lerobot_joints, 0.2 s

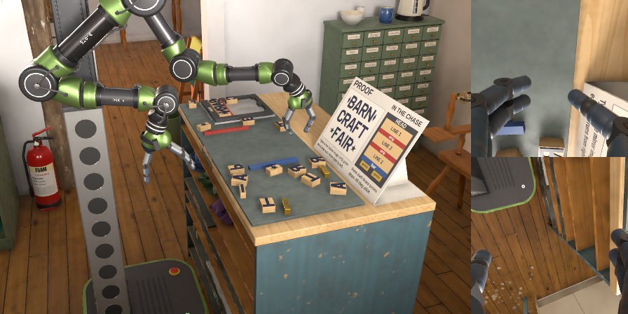R joints 10 -58 142 -1 -107 -3, 108 -226 96, 27 -3 -96, 96 -11 27, 126, tips 0 -75 146, 12 74 147, -12 74 147. L joints -27 24 71 -17 -59 -153, 625 -29 80, 0 0 -100, 100 -7 0, 40, tips 0 29 146, 12 -28 147, -12 -28 147. Torso joints 755. Base. Camera -93 -1620 876, 25 85 -47, 96 -29 -1
{"right_j1.pos": 9.8, "right_j2.pos": -58.4, "right_j3.pos": 141.5, "right_j4.pos": -1.3, "right_j5.pos": -107.4, "right_j6.pos": -3.2, "right_grip.pos": 100, "right_thumb_x.pos": 0.0, "right_thumb_y.pos": -74.9, "right_thumb_z.pos": 145.6, "right_index_x.pos": 11.5, "right_index_y.pos": 73.7, "right_index_z.pos": 146.7, "right_middle_x.pos": -11.5, "right_middle_y.pos": 73.7, "right_middle_z.pos": 146.7, "left_j1.pos": -27.3, "left_j2.pos": 24.5, "left_j3.pos": 70.6, "left_j4.pos": -17.3, "left_j5.pos": -58.7, "left_j6.pos": -152.8, "left_grip.pos": 32, "left_thumb_x.pos": 0.0, "left_thumb_y.pos": 29.2, "left_thumb_z.pos": 145.7, "left_index_x.pos": 11.5, "left_index_y.pos": -28.1, "left_index_z.pos": 146.8, "left_middle_x.pos": -11.5, "left_middle_y.pos": -28.0, "left_middle_z.pos": 146.9, "t1.pos": 755.1, "forward.pos": 0.0, "left.pos": 0.0, "turn_left.pos": 0.0}

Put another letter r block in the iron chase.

{"right_j1.pos": 9.5, "right_j2.pos": -58.4, "right_j3.pos": 141.5, "right_j4.pos": -1.2, "right_j5.pos": -107.4, "right_j6.pos": -2.9, "right_grip.pos": 100, "right_thumb_x.pos": 0.0, "right_thumb_y.pos": -74.8, "right_thumb_z.pos": 145.6, "right_index_x.pos": 11.5, "right_index_y.pos": 73.6, "right_index_z.pos": 146.8, "right_middle_x.pos": -11.5, "right_middle_y.pos": 73.6, "right_middle_z.pos": 146.8, "left_j1.pos": -27.3, "left_j2.pos": 24.4, "left_j3.pos": 70.7, "left_j4.pos": -17.2, "left_j5.pos": -58.8, "left_j6.pos": -152.8, "left_grip.pos": 32, "left_thumb_x.pos": 0.0, "left_thumb_y.pos": 29.2, "left_thumb_z.pos": 145.7, "left_index_x.pos": 11.5, "left_index_y.pos": -28.0, "left_index_z.pos": 146.9, "left_middle_x.pos": -11.5, "left_middle_y.pos": -27.9, "left_middle_z.pos": 146.9, "t1.pos": 755.1, "forward.pos": -1.0, "left.pos": -52.8, "turn_left.pos": 0.0}
